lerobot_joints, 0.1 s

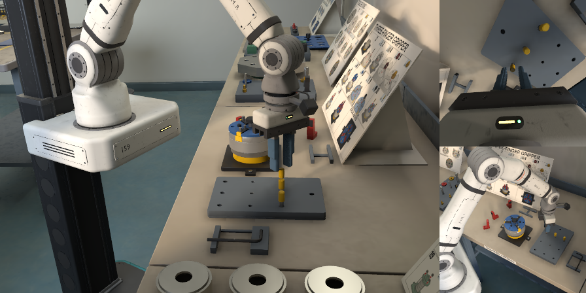R joints 0 34 105 0 40 23, 586 2 62, 0 0 -100, -39 -92 0, 24. Torso joints 524. Base. Camera 981 -771 468, -53 75 -39, 83 56 -5
{"j1.pos": -0.2, "j2.pos": 34.5, "j3.pos": 105.1, "j4.pos": 0.0, "j5.pos": 40.3, "j6.pos": 23.2, "grip.pos": 22, "t1.pos": 523.9, "forward.pos": 0.0, "left.pos": 0.0, "turn_left.pos": 0.0}

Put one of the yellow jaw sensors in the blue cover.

{"j1.pos": -0.3, "j2.pos": 35.7, "j3.pos": 105.3, "j4.pos": 0.0, "j5.pos": 38.8, "j6.pos": 23.2, "grip.pos": 22, "t1.pos": 523.9, "forward.pos": 0.0, "left.pos": 0.0, "turn_left.pos": 0.0}
